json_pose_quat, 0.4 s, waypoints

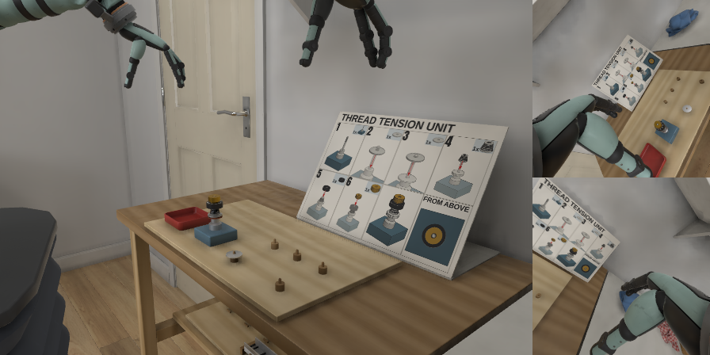R 510 38 382, 0 0 -100, 100 0 0, 81, tips 13 -10 103, 18 89 104, 3 89 105. L 322 428 348, 0 0 -100, -100 0 0, 81, tips 13 10 103, 20 -89 104, 5 -89 105. Base. Camera 234 -437 367, 33 91 -24, 94 -35 -1
{"right": {"position": [0.510, 0.038, 0.382], "rotation": [0.002, -0.707, -0.707, 0.001], "gripper": 0.081, "thumb": [0.013, -0.010, 0.103], "index": [0.018, 0.089, 0.104], "middle": [0.003, 0.089, 0.105]}, "left": {"position": [0.322, 0.428, 0.348], "rotation": [0.000, 0.707, -0.708, 0.001], "gripper": 0.081, "thumb": [0.013, 0.010, 0.103], "index": [0.020, -0.089, 0.104], "middle": [0.005, -0.089, 0.105]}, "base": [0.000, 0.000, 0.000]}

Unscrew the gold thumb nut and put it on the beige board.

{"right": {"position": [0.509, 0.038, 0.382]}, "left": {"position": [0.314, 0.451, 0.312], "rotation": [-0.017, 0.594, -0.797, -0.109]}}
